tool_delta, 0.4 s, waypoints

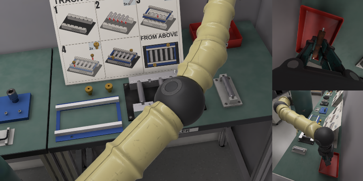R 237 774 981, -3 98 20, 13 20 -97, 17. Camera 1700, -5 74 67, 100 7 0

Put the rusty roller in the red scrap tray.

R499500503500500500491
